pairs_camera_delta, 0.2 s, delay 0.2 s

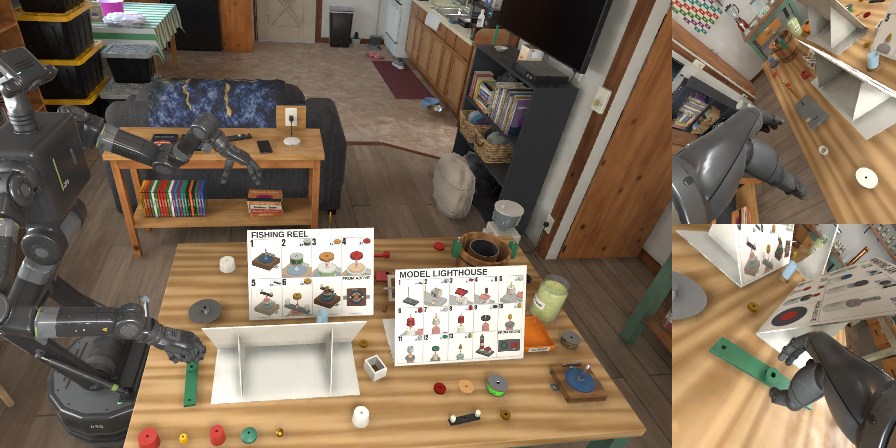R -431 386 1309, -1 81 59, 98 -11 17, 44, tips 15 17 124, 24 76 126, 7 76 125, -10 40 66, -22 39 60. L -333 -150 1584, -6 81 59, -100 0 -10, 96, tips 15 12 123, 21 -106 124, 4 -106 125, -13 -107 122, -28 -104 102. Base. Camera 1161, 6 -81 -58

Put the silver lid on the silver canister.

R: position x=+1 y=+1 z=+0 rotation rx=+0.0 ry=+0.3 rz=-0.4 grip=+1 thumb thumb_x=+0 thumb_y=+0 thumb_z=+0 index index_x=+0 index_y=+0 index_z=+0 middle middle_x=+0 middle_y=+0 middle_z=+0 ring ring_x=+0 ring_y=+0 ring_z=+1 little little_x=+0 little_y=+0 little_z=+0 | L: position x=+0 y=+0 z=+0 | base forward=+0 left=+0 turn_left=+0.0
